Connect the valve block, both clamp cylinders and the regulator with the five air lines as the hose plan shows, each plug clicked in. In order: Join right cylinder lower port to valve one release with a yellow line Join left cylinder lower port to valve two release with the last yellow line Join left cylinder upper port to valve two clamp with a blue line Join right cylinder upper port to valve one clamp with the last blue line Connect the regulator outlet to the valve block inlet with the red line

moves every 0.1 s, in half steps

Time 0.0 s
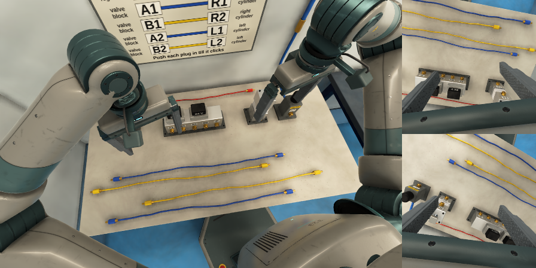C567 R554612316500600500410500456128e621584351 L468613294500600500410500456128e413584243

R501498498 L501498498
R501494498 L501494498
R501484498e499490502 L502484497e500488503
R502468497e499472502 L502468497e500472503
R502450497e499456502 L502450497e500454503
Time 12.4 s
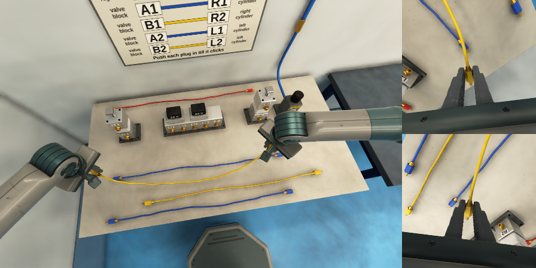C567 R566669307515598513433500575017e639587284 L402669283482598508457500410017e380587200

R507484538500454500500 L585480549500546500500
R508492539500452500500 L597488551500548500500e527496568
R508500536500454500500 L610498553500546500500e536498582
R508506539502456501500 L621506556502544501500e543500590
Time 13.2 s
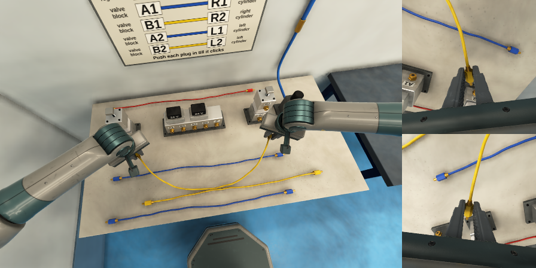C567 R568671320507598519406500533017e643585282 L439671302488598516419500441017e392588225

R509518534500462500500 L629516552500538500500e570510593
R509518534502460501500 L629518552500538500500
R508518533502460501500 L630518550500538500500
R508520536502462501500 L627522551501540498500
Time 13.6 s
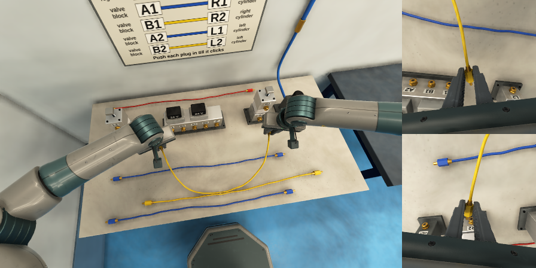C567 R570675326502598520401500511017e645587281 L461674311492598518408499461017e404590239

R506532539500462500500 L620532553501538498500
R502550541500464500500 L608546556501536498500e584532568
R498564539500470500500 L581560551501530498500e573534555
R499570534503476500500 L554564541503524500500
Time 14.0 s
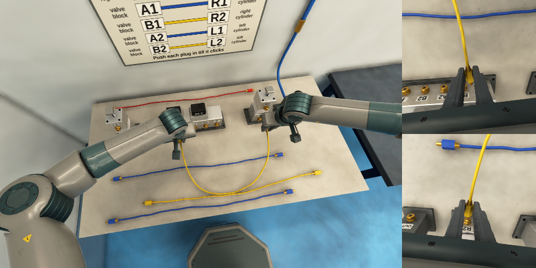C567 R570683333498598519400500492017e644590281 L478682320496598518402500480017e417595251

R500558523503484500500 L530554527503516500500
R500540513503490500500 L514538515503510500500
R499520504 L505520506
hold
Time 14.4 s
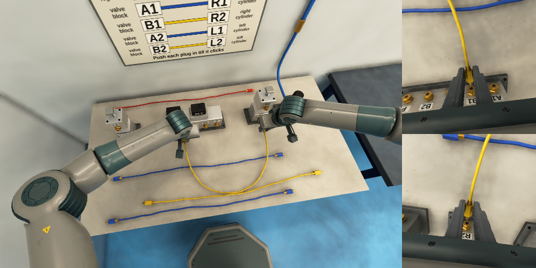C567 R570690336497598520401500486017e642595282 L480689323497598520401500485017e422599254

hold
hold
hold
hold
R498496496 L498498496
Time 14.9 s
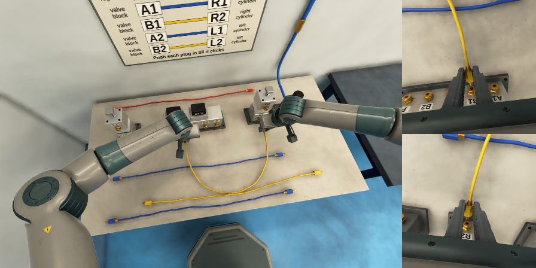C567 R570690336497598520401500486017e642596282 L480689323497598520401500485017e422599254

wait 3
R498498499
hold
hold
R498496506 L501496506
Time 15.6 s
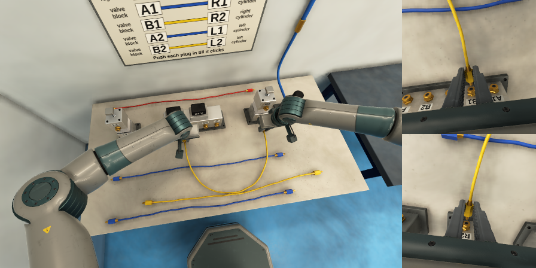C567 R570690336497598520401500486017e641596282 L480689323497598520401500485017e422599254

R496494512 L499494514
R495496516 L500496517
R498498513 L498498513
R500500510 L498500509
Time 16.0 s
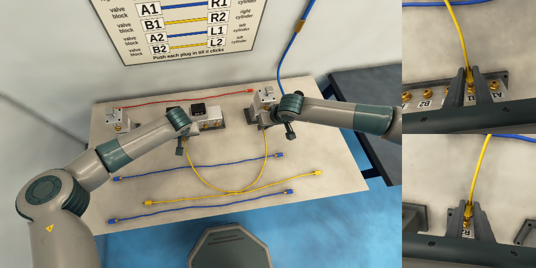C567 R569690339497598520401500486017e640596282 L480689326497598520401500485017e423599255

R500500507 L498500506
R498500509 L498500509
R498498509 L497498510
R498496509
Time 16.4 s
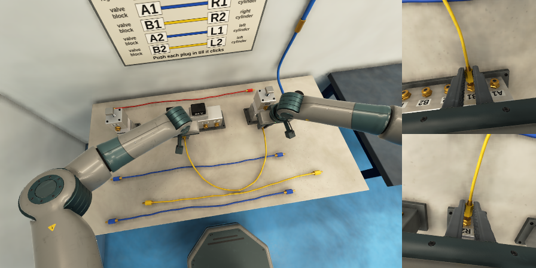C567 R569690340497598520401500486017e639596283 L480689327498598520401500486017e424600255

hold
hold
hold
hold
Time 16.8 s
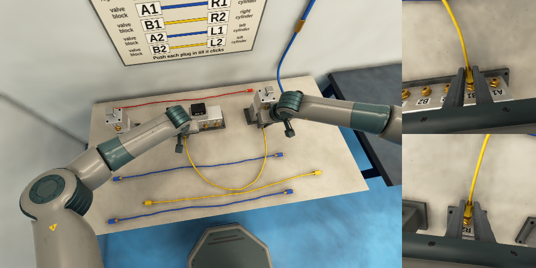C567 R569690341497598519401500486017e638596283 L480689328498598520401500486017e424600255

hold
R500496507 L497498508
R498496513 L496496515
R497496518 L496498519
R498498519 L496498519502500501500
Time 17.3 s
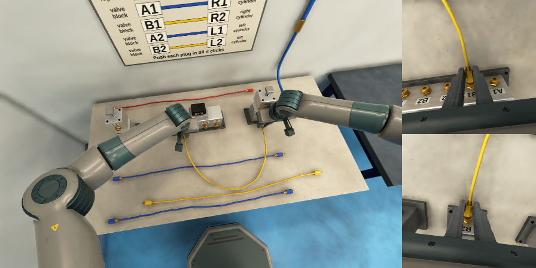C567 R569690341498598518401500486017e637596283 L480689328498598518401500486017e425600256

R497498518 L496498519
R499498514 L496498515
R499498502 L499498502
R500498490 L500498490
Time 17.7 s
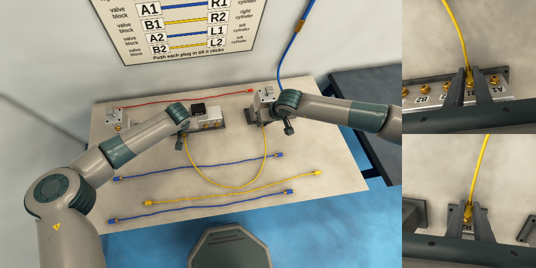C567 R569690342498598519401500486017e637597283 L479689329497598519401500486017e426600256

R501498488502500501500 L501498488
hold
hold
hold
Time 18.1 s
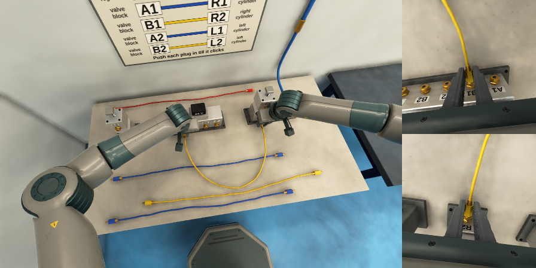C567 R569690342497598520401500486017e638596283 L479689329497598520401500486017e424600255

R500498490498500499515 L500498490498500499514
R500496490498500499514
R500496493
hold
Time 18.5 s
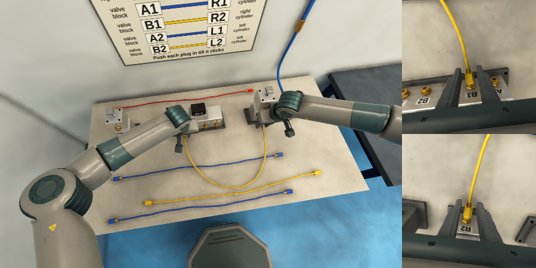C567 R569690341497598520401500486031e638596283 L479689328498598520401501486031e424600255

hold
hold
hold
hold
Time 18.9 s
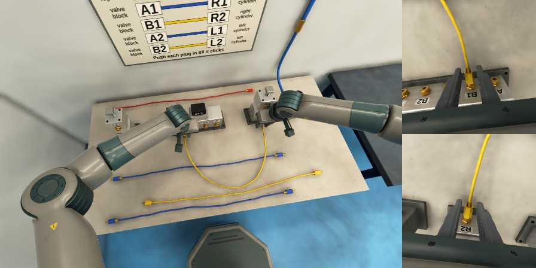C567 R569690341497598519401500486031e638596283 L480689328498598519401501486031e424600255

hold
hold
hold
R506470485500506500500 L496470485502494501500
R514446471500512500500 L493446470502488501500e484466495
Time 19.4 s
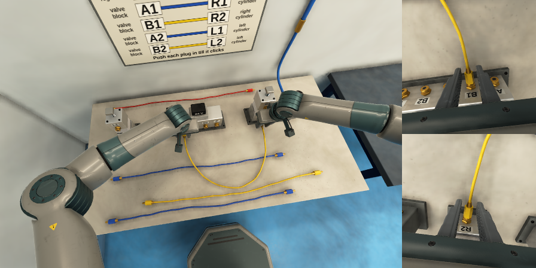C567 R569690341498598519401500486031e639596283 L479688328497598519401500485031e424600255

R530440457500524500500 L481440448500474500500
R545456447500536500500 L472458431500464500500
R555476441500544500500e547480481 L464478425498456499500
R556486442500546500500 L461488426499452502500
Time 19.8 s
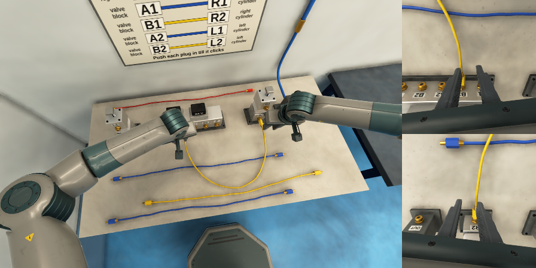C567 R575682333501598520400500504031e646591280 L476681318494598519405500468031e417595251

R557492441500546500500 L460492427499450502500
R555494441500546500500 L462494424499450502500
R557494441498548499500 L462496424498452499500
R557496441497548500500 L462496421498452499500e464502465
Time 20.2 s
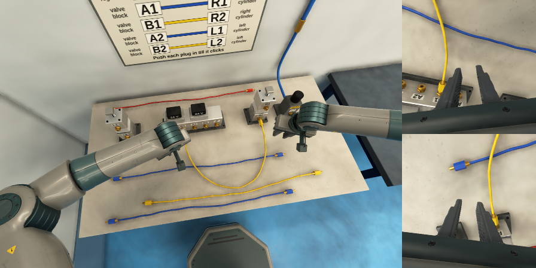C567 R585681324506598520405500530031e655590276 L469680306488598517418500442031e410595245

R557496441497548500500 L462498424500452500500e467500468
R556496442500548500500 L462500424500450500500e470502467
R555498444500548500500 L462502424499450502500e468506466
R555500444500548500500 L462502424497452500500e468508463
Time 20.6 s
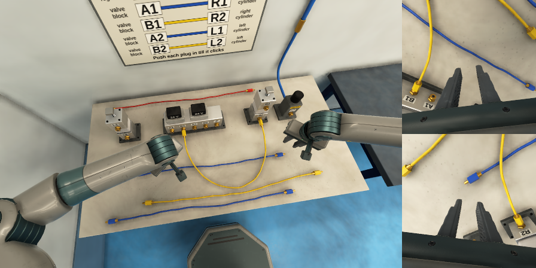C567 R594680315511598517417499555031e662589271 L463680294485598513438501422031e404595239

R556504442498546499500 L462502424497452500500e469508464
R558506443498546499500 L463502422500452500500e469508462
R558508443498546499500 L463504422500452500500e470510460
R558508443500548500500 L463508422500452500500e468506459
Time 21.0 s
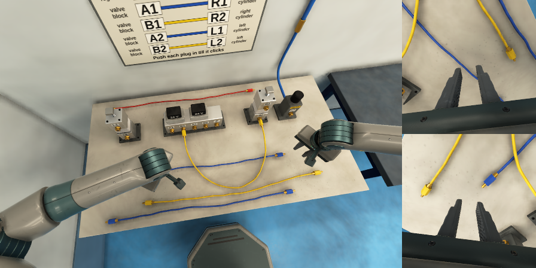C567 R603681306515598513435500576031e669591266 L457680282482598508462501408031e398596232

R555508441500548500500 L462510424500450500500e471508458
R555510441500548500500 L463512422500450500500
R555510441500548500500 L463512422497450500500
R555512441498546499500 L462514424497452500500
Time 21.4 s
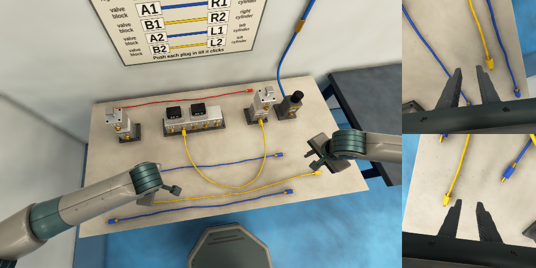C567 R613683296518598509458499591031e676592259 L450682269480598503489501401031e393598224

R548512446498542499500 L466514432497458500500
R539512454500534500500 L472512444500464500500
R531508466500526500500 L478510459500474500500
R521506476500516500500 L486508472500482500500
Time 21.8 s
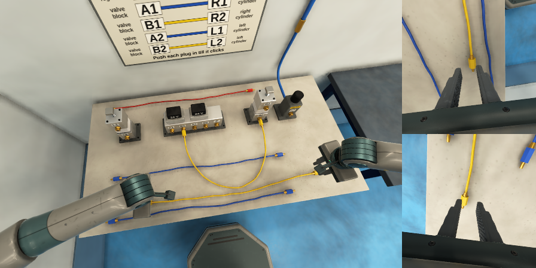C567 R620685288519598505478499598031e682594253 L445685259480598498512500401031e389600216

R512502487 L492504484
R505500494500504500500
R502500497
L500498497
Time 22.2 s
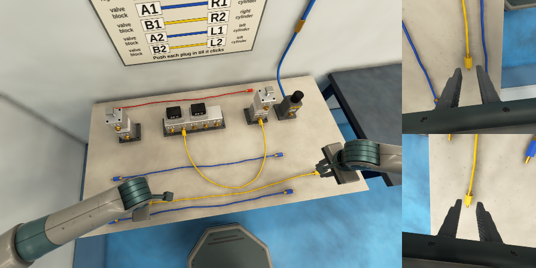C567 R622686287519598504482500598031e683594252 L444685258480598497516500401031e388600215

hold
hold
R502518497 L504518498500508500500
R505538496498502499500 L507538498500514500500
R505550496 L508552499500516500500
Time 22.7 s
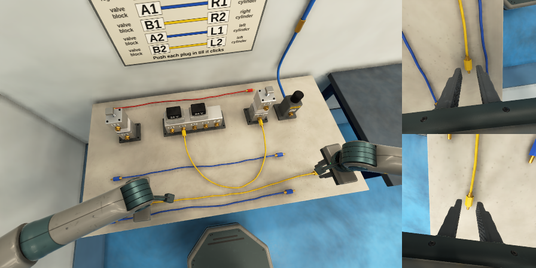C567 R622690287520598503483500599031e683595252 L445689257480598497511500401031e388601215

R504548498 L507550500502512501500
R503538500 L507542500502508501500
R504530498 L504532498e507514508
R501518498 L501520498501502498500e504502505
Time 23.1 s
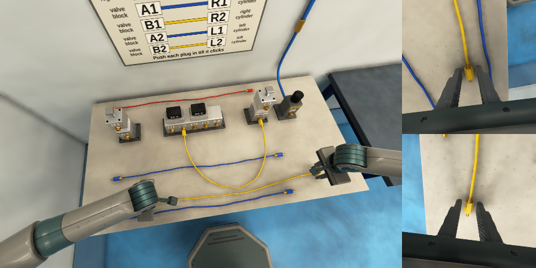C567 R623696287520598503483501599031e682598253 L446696258480598499506500400031e390605216

R501510498 L500512497e503502502
hold
L500502497500500500500
R500500497
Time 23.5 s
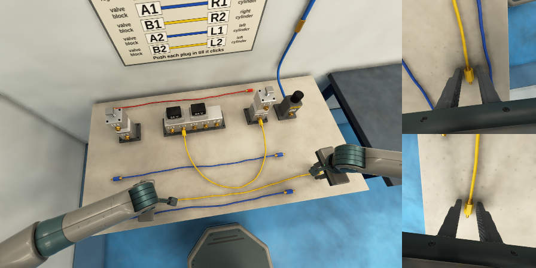C567 R623697287520598503483500599031e681599253 L446697258480598499506500400031e390605216

R500500497502500501469 L500498497500500500469
hold
hold
L500498500
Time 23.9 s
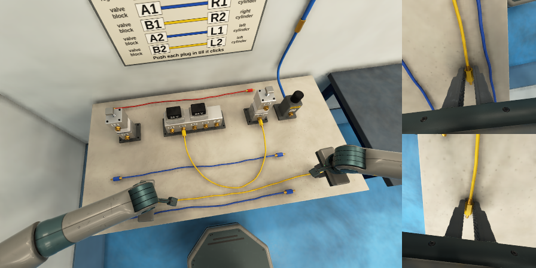C567 R623697287519598503483500599017e682599252 L446697257480598499506500400017e390605216

hold
hold
hold
hold
R496462505500492500500 L499464502500508500500
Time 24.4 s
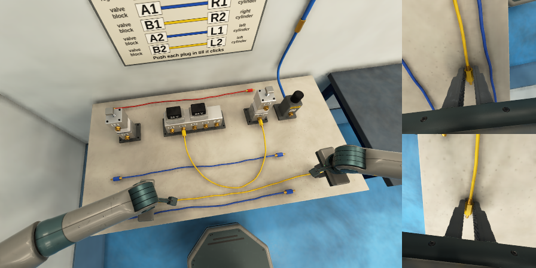C567 R623697287519598503483500599017e682599252 L446697258480598499506500400017e390605216

R492428511500482500500e501462506 L498428509500518500500
R479396524500468500500 L495396526500530500500
R470388537500460500500 L492390541500538500500
R463404542498460499500 L489408552500540500500
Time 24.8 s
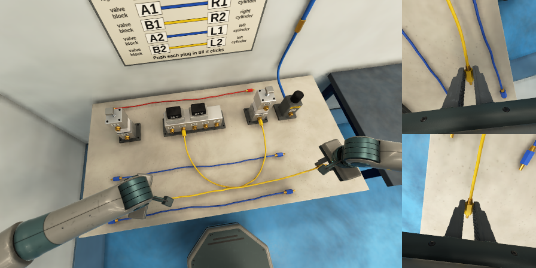C567 R619682291518598507466500594017e682592253 L445681263481598503489500401017e388598216

R463428542498464499500 L487434550500534500500e502460511
R474460528 L491462536500522500500
R485480514500488500500
hold
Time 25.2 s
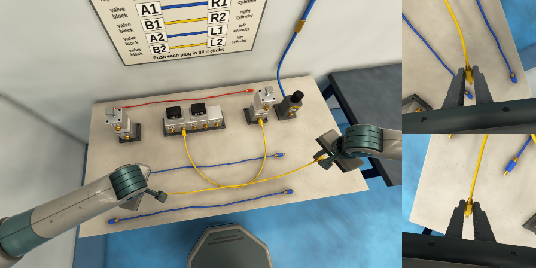C567 R615675296518598508454501589017e679588257 L443675268481598505477500403017e388593217

hold
hold
hold
hold
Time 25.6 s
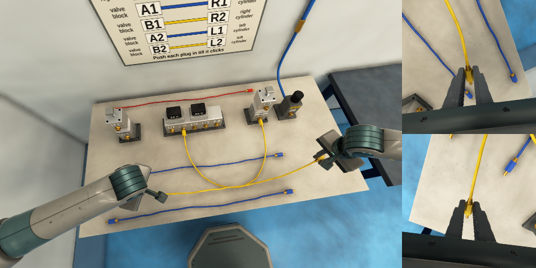C567 R615675296517598509454500589017e679588257 L444675268481598505477500403017e388593217

hold
R501500498
L501500498
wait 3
R482488517500488500500 L492484524500512500500
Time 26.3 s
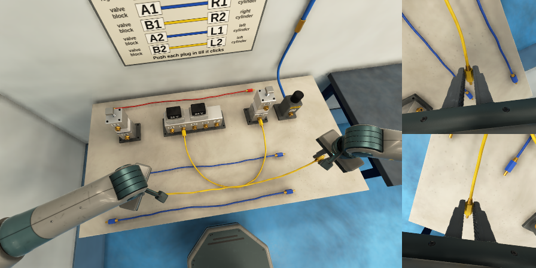C567 R615675296518598509454500589017e679588257 L444676268481598505477500403017e388593217

R462476537500474500500 L485470549500524500500
R439464557501462498500 L478458576500538500500
R425462566501454498500 L472460587502544501500
R408466566502452501500e427478560 L468464589502548501500e510474520
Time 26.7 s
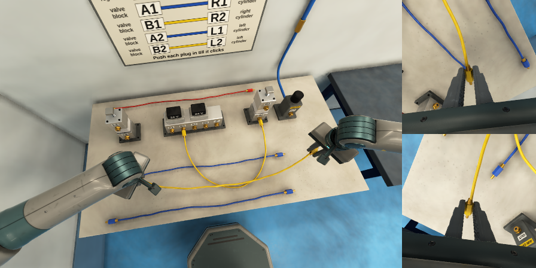C567 R607671304516598512439501579017e673586263 L441670279482598508460500408017e389590219

R393472562502450501500 L466472582502548501500
R379482554502450501500 L464480571502546501500
R368492546502452501500 L465490559502544501500
R362502534502456501500 L467500548502542501500
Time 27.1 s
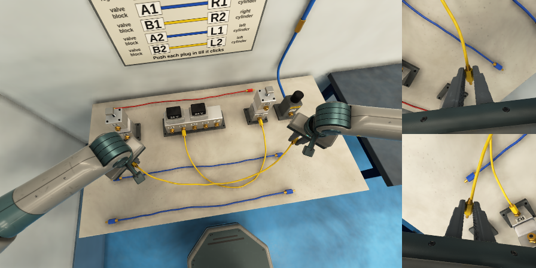C567 R588668314512598516419501559017e658584274 L435667292485598512437500422017e390587220

R358512523502460501500 L468508539502540501500
R358516516502462501500 L469514532500538500500
R359516511502464501500 L470516527500536500500
R358514508502464501500e378510543 L468516526500534500500
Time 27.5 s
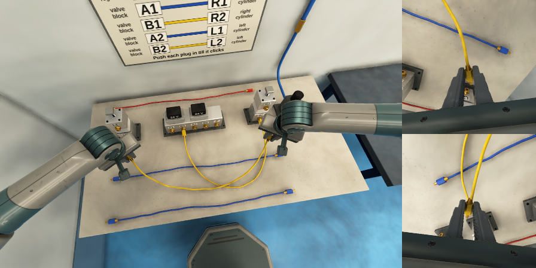C567 R564670318508598518408500539017e640586283 L429669298488598515421500438017e389588219

R357516510502464501500 L470516527503534500500
R353516509500462500500 L470516527502534501500
R353516509500462500500 L470516527502534501500
R353514509502464501500 L470516527500534500500
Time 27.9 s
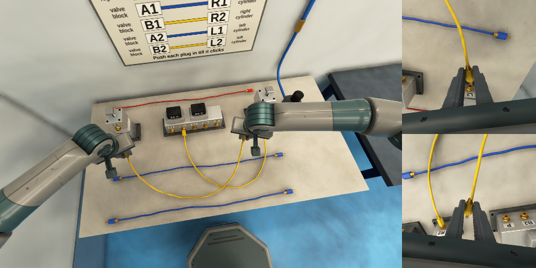C567 R540673320505598519402501519017e618588289 L424672303491598518411500455017e389590218

R357516510500464503500 L471520528500536500500e506506509
R363526512500464503500 L472530531500536500500e507510510
R375540516500464503500 L472546534502534501500e513518520
R402556521502470501500 L476560535502528501500
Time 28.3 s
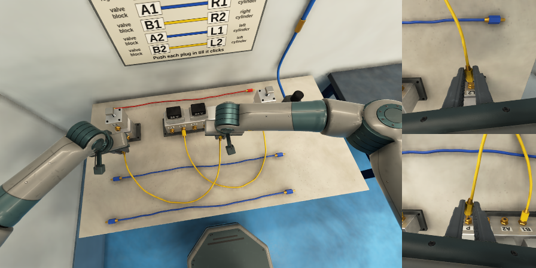C567 R516677322500598519400501498017e598592290 L419678308495598519403500474017e389591219

R432564524502476501500 L482568531502522501500
R462556521502484501500 L490560523502514501500
R479542514502490501500 L495544516502510501500
R494522508 L500522507
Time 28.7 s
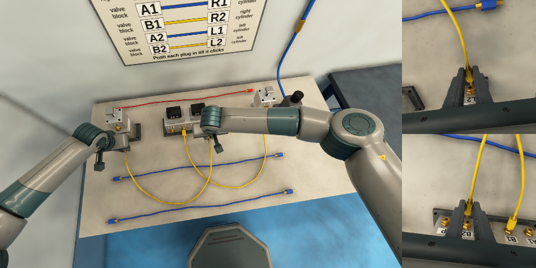C567 R507687326498598519401501486017e587598288 L416688313497598519401500485017e392596222

R499510502502498501500
hold
hold
hold
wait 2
